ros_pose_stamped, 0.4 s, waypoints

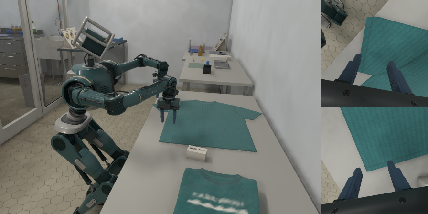R 520 -186 908, 2 2 -100, 100 -8 2, 51. L 416 251 887, 0 0 -100, 84 54 0, 52. Base. Camera 652 -1398 1468, -13 92 -37, 99 16 3
right_pose: {position: {x: 0.5197, y: -0.1861, z: 0.9080}, orientation: {x: -0.736, y: -0.677, z: -0.016, w: 0.000}}
right_gripper: {position: 0.0507}
left_pose: {position: {x: 0.4158, y: 0.2509, z: 0.8872}, orientation: {x: 0.481, y: 0.877, z: 0.001, w: 0.001}}
left_gripper: {position: 0.0522}
base: {forward: 0.0000, left: 0.0000, turn_left: 0.000}

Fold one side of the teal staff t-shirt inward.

right_pose: {position: {x: 0.5148, y: -0.1889, z: 0.8880}, orientation: {x: -0.703, y: -0.712, z: -0.001, w: 0.000}}
right_gripper: {position: 0.0498}
left_pose: {position: {x: 0.4156, y: 0.2509, z: 0.8869}, orientation: {x: 0.481, y: 0.877, z: 0.001, w: 0.001}}
base: {forward: -0.0001, left: 0.0000, turn_left: 0.000}
